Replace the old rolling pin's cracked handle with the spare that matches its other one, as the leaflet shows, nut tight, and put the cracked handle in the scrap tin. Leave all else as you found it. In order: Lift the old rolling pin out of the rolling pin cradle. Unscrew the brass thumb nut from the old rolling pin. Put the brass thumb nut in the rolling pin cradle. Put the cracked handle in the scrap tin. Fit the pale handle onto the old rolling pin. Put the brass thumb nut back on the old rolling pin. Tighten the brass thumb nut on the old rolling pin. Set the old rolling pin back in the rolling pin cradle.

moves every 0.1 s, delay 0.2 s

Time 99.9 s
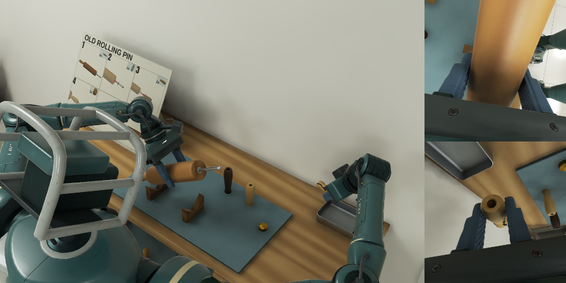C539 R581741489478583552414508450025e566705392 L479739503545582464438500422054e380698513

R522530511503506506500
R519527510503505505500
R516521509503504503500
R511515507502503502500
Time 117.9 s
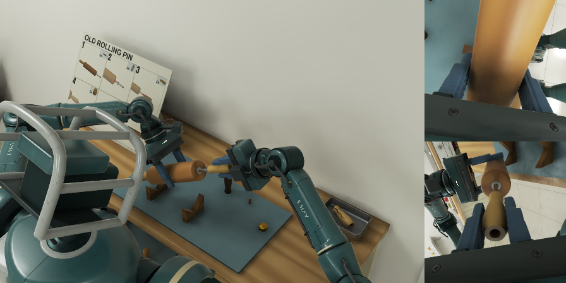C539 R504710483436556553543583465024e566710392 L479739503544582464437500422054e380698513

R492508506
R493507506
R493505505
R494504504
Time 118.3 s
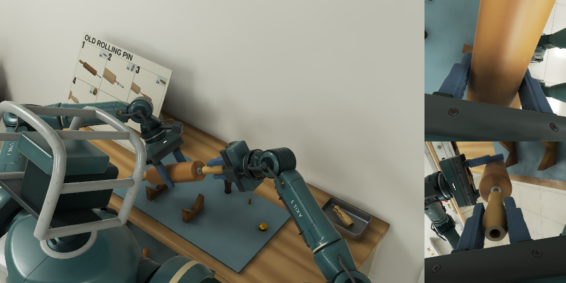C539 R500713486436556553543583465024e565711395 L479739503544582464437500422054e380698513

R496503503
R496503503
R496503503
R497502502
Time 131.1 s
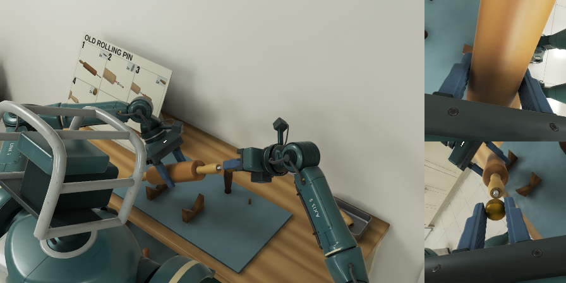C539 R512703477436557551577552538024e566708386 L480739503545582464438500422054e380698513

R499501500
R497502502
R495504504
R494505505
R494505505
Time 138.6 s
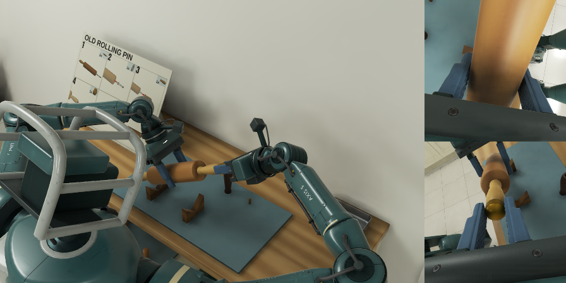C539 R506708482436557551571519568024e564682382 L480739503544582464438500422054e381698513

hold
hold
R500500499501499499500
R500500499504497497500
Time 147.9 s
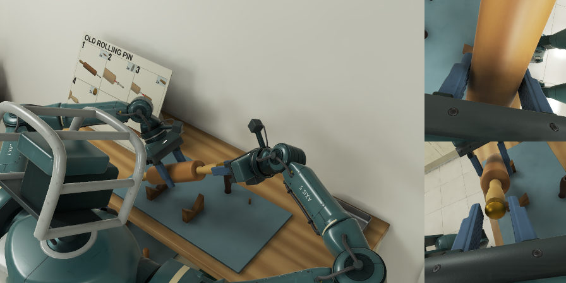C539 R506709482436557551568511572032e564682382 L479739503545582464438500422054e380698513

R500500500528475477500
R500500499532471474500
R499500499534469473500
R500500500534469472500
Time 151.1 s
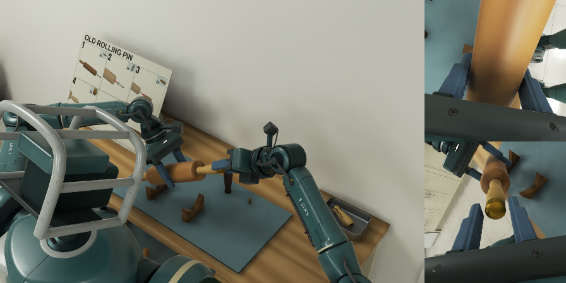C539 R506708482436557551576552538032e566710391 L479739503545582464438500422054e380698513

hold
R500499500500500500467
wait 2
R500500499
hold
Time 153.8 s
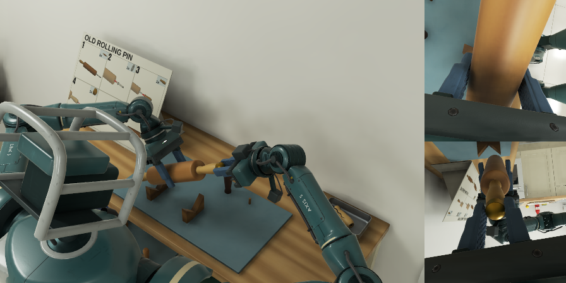C539 R506709482436557551434495425023e566699387 L479739504545582464438500422054e380699513

R499500500465531528500
R499500500465532528500
R500500500466531527500e499489497
R500500500466531527500
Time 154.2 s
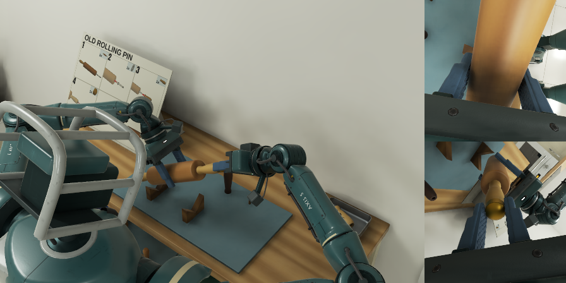C539 R506708482436557551425438475023e566696386 L479739504545582464438500422054e380699513

R500500500466531527500
R500500500466530527500
R500501500465531527500
R500501500466531527500
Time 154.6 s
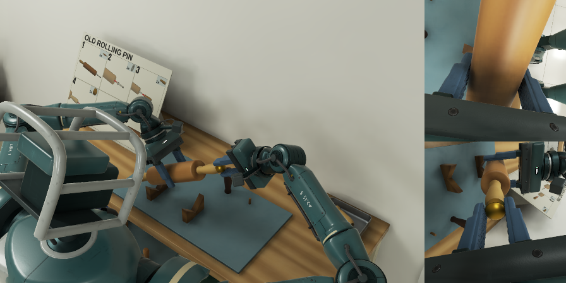C539 R506708482436557551459418540023e566692385 L479739503545582464438500422054e380698513

R500501500465531527500e498487498
R500500500465531528500
R500500500465531527500
R500500499466530527500
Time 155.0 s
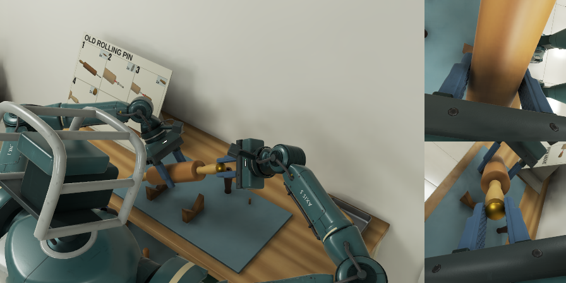C539 R506709482436557551516445582023e565687384 L480739503544582464438500422054e380698513

R500500500470527524500
R500500500474523521500
R500500500481517515500
R500500500488512510500
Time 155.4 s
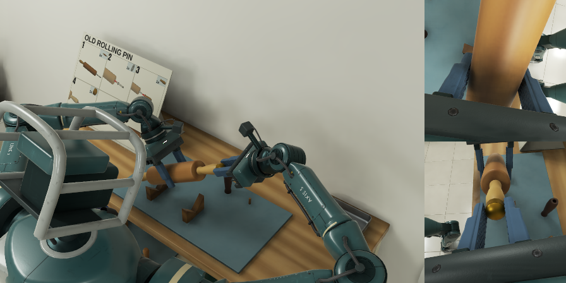C539 R506709482436557551564504577023e564684383 L479739503544582464438500422054e380698513

R500500500494506505500
hold
hold
hold
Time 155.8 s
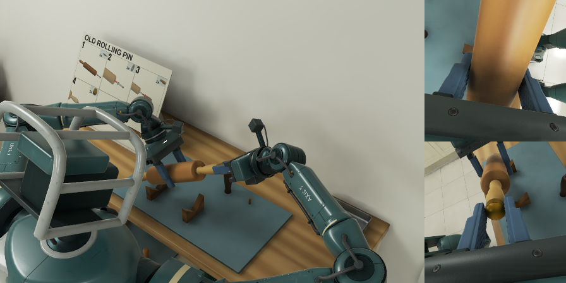C539 R506709482436557551571519568023e564683383 L480739503544582465438500422054e380698513

R499500500500500499515
R500500500500500499510
hold
hold
R500499499502498499500
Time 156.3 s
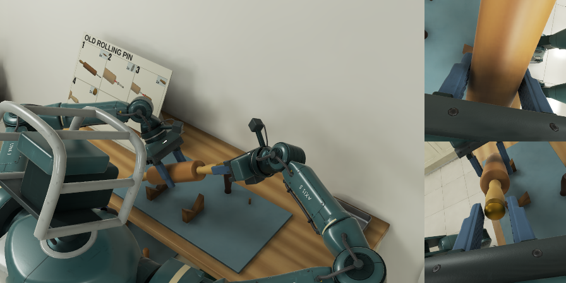C539 R506709482436558551571519568033e564682383 L480739503545582464437500422054e380698513

R499499499506495496500
R499500500512490491500e500501500
R500500500519483485500
R500500500525477479500
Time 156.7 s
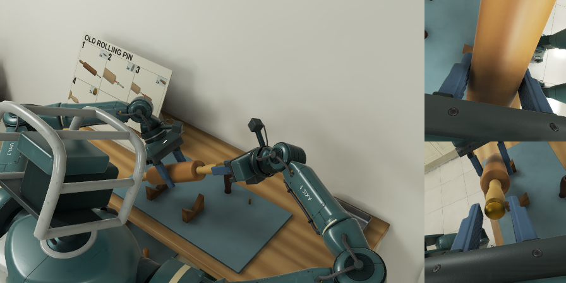C539 R506709482436557551568512572033e564683383 L480739503545582464437500422054e380698513

R500500499530473475500
R499500499533470473500
R500500500534470473500
R500499501535469473500
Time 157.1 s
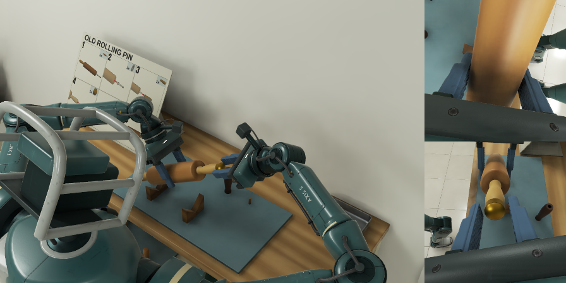C539 R506709482436558551529457586033e565687384 L479739503545582464438500422054e380698513

R500500500535469472500
R500500500534469472500e501506502
R500500500534469472500
R499499499534469473500
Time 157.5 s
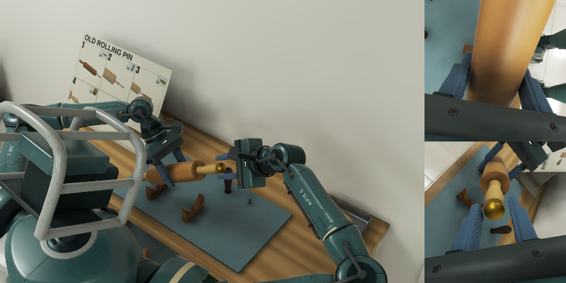C539 R506709482436558551478423559033e566691385 L480739503545582464438500422054e380698513

R500500499534469473500
R500499500535469472500
R500500500535470472500
R500500500535469472500
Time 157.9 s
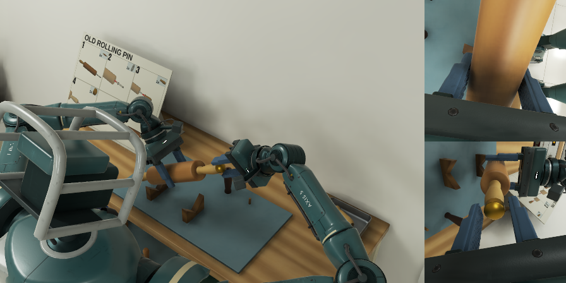C539 R506708482436558551433426499033e566695386 L480739503545582464438500422054e380698513

R500500499534470473500e500506502
R499500500533470473500
R499500500534469473500
R500500499534469473500
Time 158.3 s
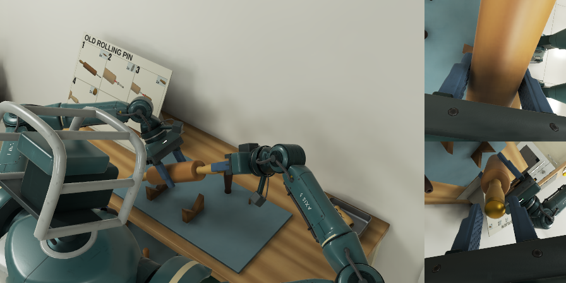C539 R506708482436557552426472439033e566698387 L480739503545582464438500422054e380698513

R500500499534470473500
R500500499534469472500
R500500499534469472500e500505502
R500500500534469472500
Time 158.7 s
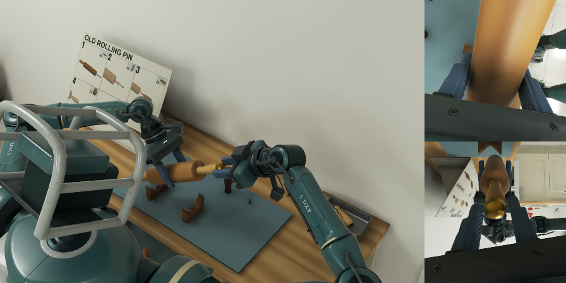C539 R505709482436557552461534414033e566702388 L480739503545582464437500422054e380698513

R500500500534470473500
R500500500534469473500
R500500500535469472500
R500500500535469472500
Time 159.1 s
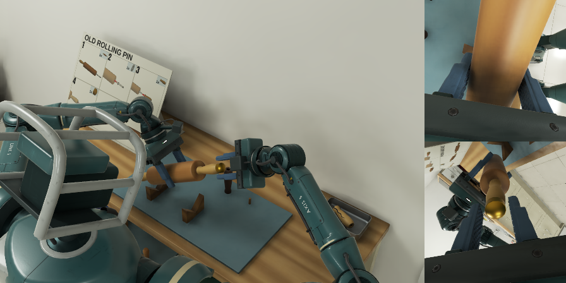C539 R506709482436557551526579445033e566705389 L479739503545582464438500422054e380698513

R499500499534469472500e499505504
R500500499532471474500
R500499500529474477500
R500500500523480481500
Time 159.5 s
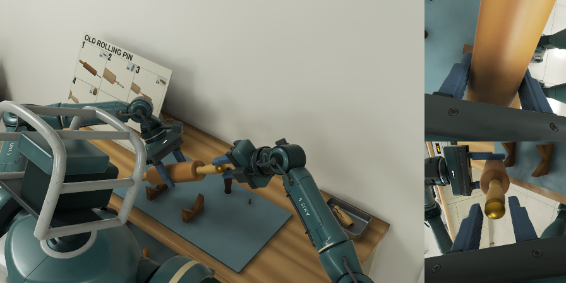C539 R506709482436557551566575498033e566708390 L479739503545582464438500422054e380698513

R500500500515487487500
R500500499509492493500
hold
R500500500501499499500
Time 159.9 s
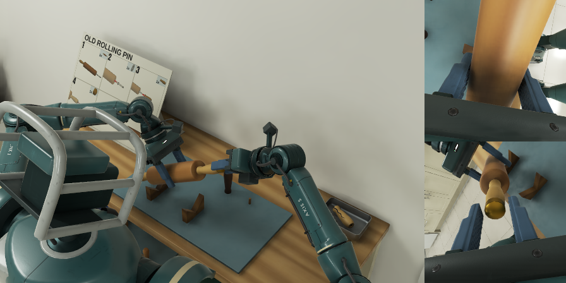C539 R506709482436557551577553536033e566710391 L479739503545582464438500422054e380698513

hold
R499500500500500500467
hold
hold
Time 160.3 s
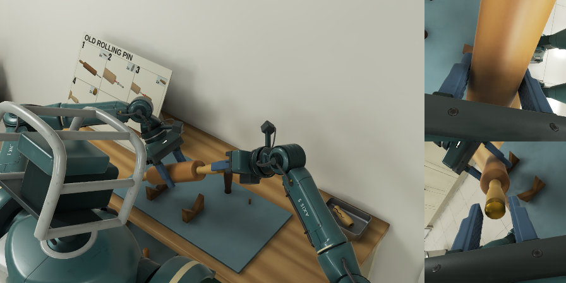C539 R506709482436557551577551539033e565711391 L479739503545582464438500422054e380698513

hold
hold
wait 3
R500500500495504504500
R500500500490509508500
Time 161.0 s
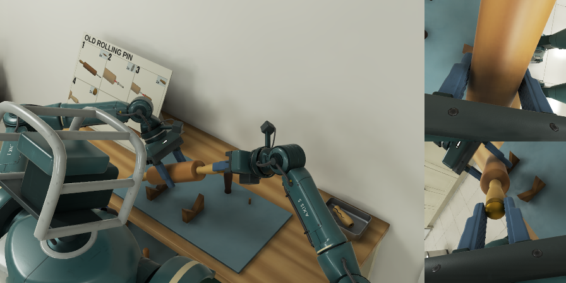C539 R506709482436557551577551539023e565711391 L479739503544582464437500422054e380698513

R500500500483515513500
R500500500477521518500e501491497
R500500500471526523500
R500500500468529526500
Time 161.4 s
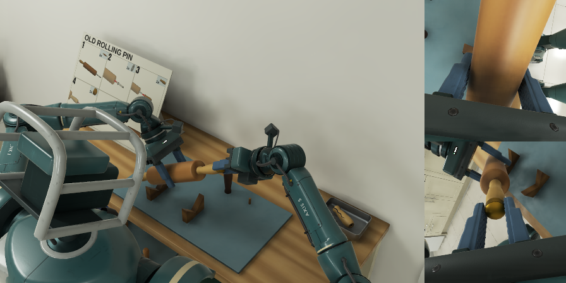C539 R506709482436557551572567516023e566709391 L480739503545582464437500422054e380698513

R500500500466531527500
R500499500466531527500
R500500500466531527500
R500500500466531527500e501489496
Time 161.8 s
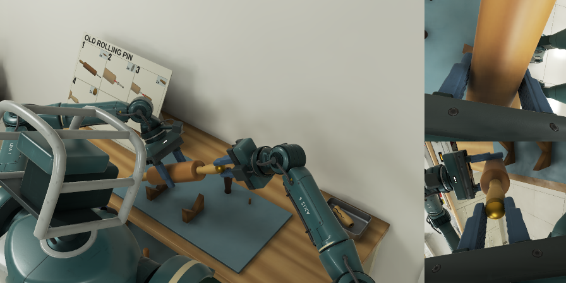C539 R505709482436557551530580448023e566706390 L480739503545582464438500422054e380698513

R500500500466531527500
R500500499465531527500
R500501499465531528500
R500501499465531528500
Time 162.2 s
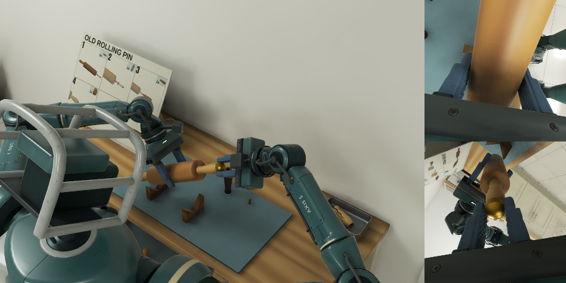C539 R505709482436557551479551417023e566702388 L480739503545582464438500422054e380698513

R499500500465531528500
R499500500465531527500e500488496
R500500500465531527500
R500500499466531527500
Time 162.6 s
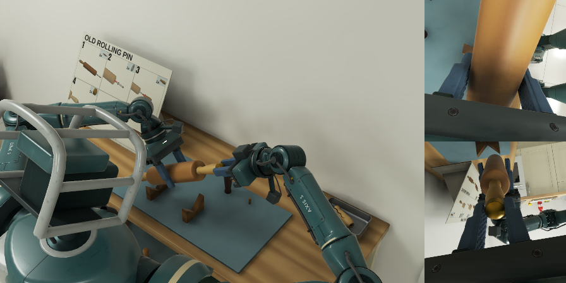C539 R505709482436557552433490427023e566699387 L479739503545582464438500422054e380698513

R500499499465532528500
R500500499465531527500
R500500500465531528500
R500500500465531527500
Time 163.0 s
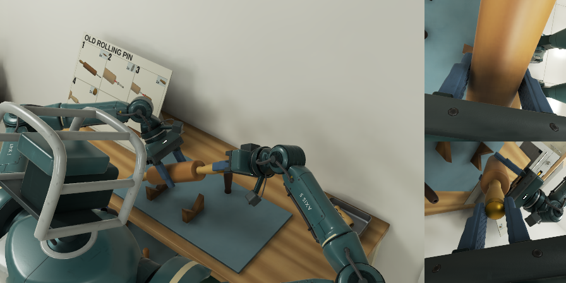C539 R505709482436557552426435480023e566695386 L480739503545582464437500422054e380699513

R500500500465531527500e499487497
R500500500465531527500
R500500499465531527500
R500500499465531527500
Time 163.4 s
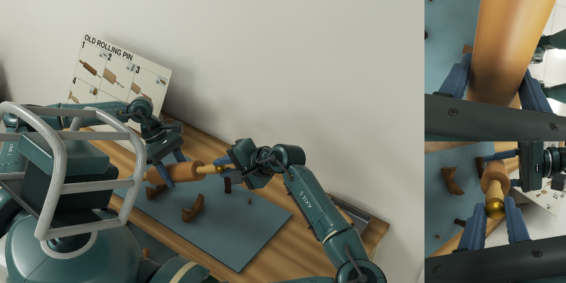C539 R506709482436557551463419545023e566691385 L480739503545582464437500422054e380698513

R500500499467529526500
R500500499470527524500
R500500500473524521500
R500500500476521519500
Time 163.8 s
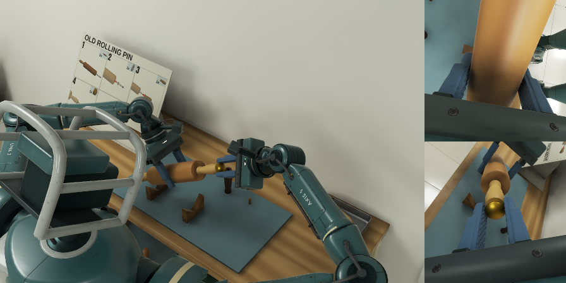C539 R506709482436557551525453584023e565688384 L480739503545582464437500422054e380698513

R500499500479518516500e498490498
R500500500482516514500
R500500499484514512500
R500500499487512510500
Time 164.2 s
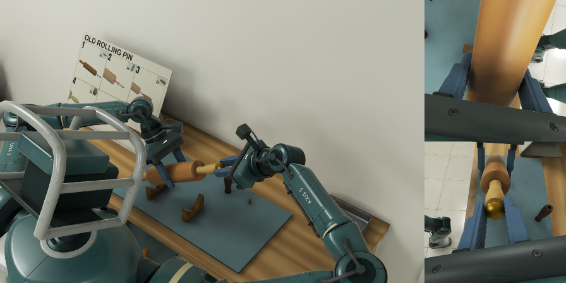C539 R505709482436557551556489582023e564684383 L480739503545582464437500422054e380699513

R500500499489510509500
R500500499490508508500
R500500500492507506500
R500500500494505505500
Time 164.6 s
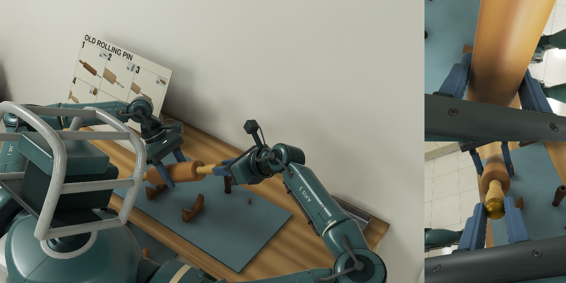C539 R505709482436557551567509574023e564683383 L480739503544582464437500422054e380698513

R500500499496503502500
hold
hold
R500500500500500500500
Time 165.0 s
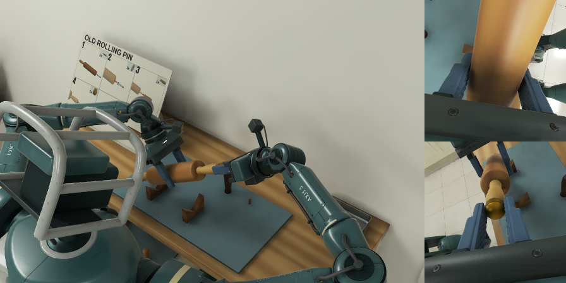C539 R506709482436557551571519568023e564682383 L480739503545582464437500422054e380698513

R500500500500500500514
R500499500500500500510
hold
hold
R500500499501499499500
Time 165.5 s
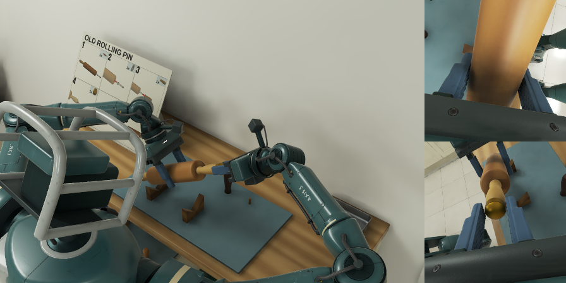C539 R506709482436557551571519568033e564682383 L479739503545582464438500422054e380698513

R500500499504497497500
R500500500508493494500
R500500500515486488500
R500500500522480482500
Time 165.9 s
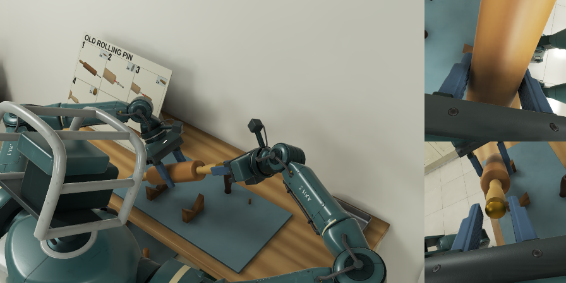C539 R506709482436557551569514571033e564683383 L479739503545582464438500422054e380698513

R500500500528475477500
R500500500532472474500
R500500500534470473500
R500500500534469473500e501507503
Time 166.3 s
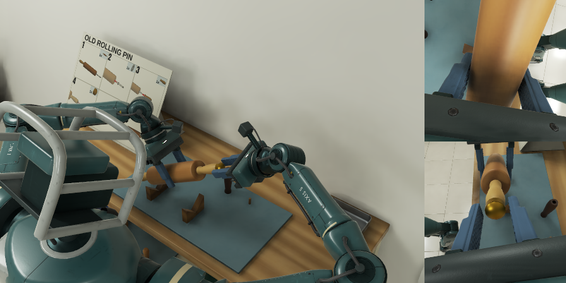C539 R506709482436558551542471586033e565687384 L479739503545582464438500422054e380698513

R500500500534469472500
R500499500534469472500
R500500500534470473500
R500500500534470473500
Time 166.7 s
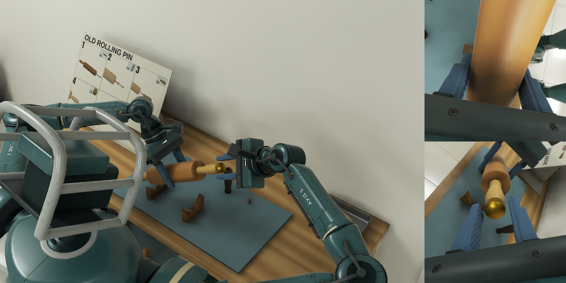C539 R506709482436558551485426565033e566690385 L479739503545582464438500422054e380698513

R500500500534470472500
R499500500534469472500
R499500499534469472500
R500500499534469473500e501508500
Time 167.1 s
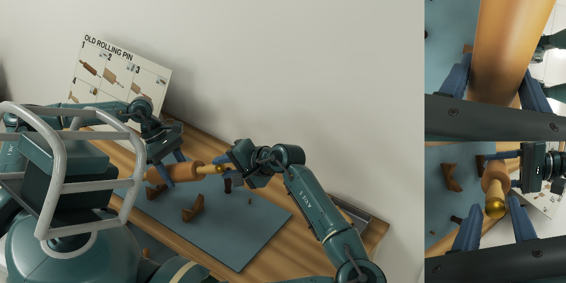C539 R506709483437558551436423508033e566695386 L479739503545582464438500422054e380698513

R500500500534469473500
R500500500535469473500
R500500500535469472500
R500500499534470472500e500507502
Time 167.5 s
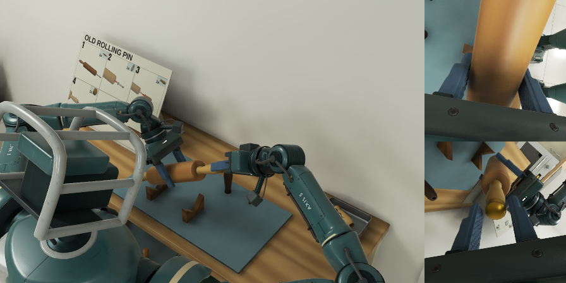C539 R505709483436557551426472439033e566699387 L479739503545582464438500422054e380698513

R499499499534469472500
R499499500534469473500
R500499500534469473500e500506503
R500500500534469472500
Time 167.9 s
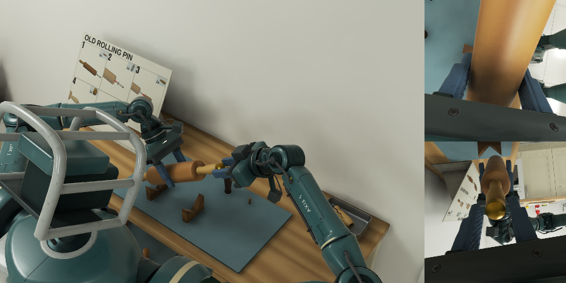C539 R505709482436557552455527415033e566702388 L479739503545582464438500422054e380698513

R500500499534470472500
R500500500534469473500
R500500500534469472500
R500500500534469472500
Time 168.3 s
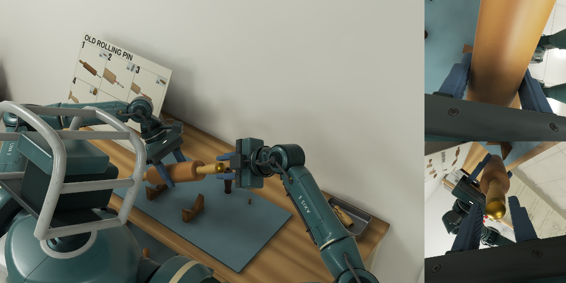C539 R505709482436557552512574433033e566705389 L479739503545582464438500422054e380698513

R500499500534470473500e499505503
R500499500534470473500
R500500500531473475500
R500501499526476479500
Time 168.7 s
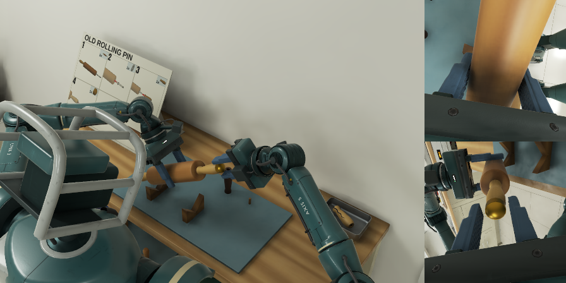C539 R506709482436557551562578490033e566708391 L480739503545582464438500422054e380698513

R500500499518483485500
R499500499512489490500
R499500500506495495500
hold
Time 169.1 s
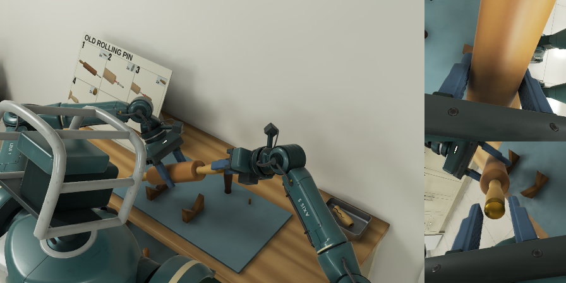C539 R506709482436557551576555535033e565711391 L480739503545582464438500422054e380698513

hold
R500499500500500500467
hold
hold
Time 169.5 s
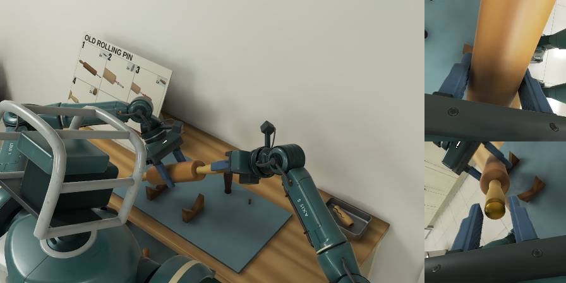C539 R506709482436557551577551539031e565711392 L479739503545582464438500422054e380698513

R500500499
hold
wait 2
R500500500496503503500
R500500500492507507500
